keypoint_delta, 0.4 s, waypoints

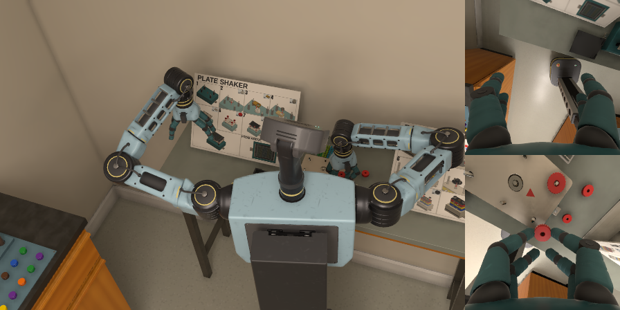R 188 1511 1193, 2 100 1, 98 -2 21, 22, tips 19 -19 131, 19 19 131, -19 13 129, -19 -12 129. L -293 1294 1254, 0 100 0, 99 0 -12, 112, tips 19 66 131, 19 -66 131, -19 -66 131, -19 66 131. Base. Camera 1638, -9 75 66, 99 12 0

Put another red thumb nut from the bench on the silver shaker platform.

R485504508515499500482500506t500504499i500494499m500500500r500500500 L500500499500499501500500501 B500500500
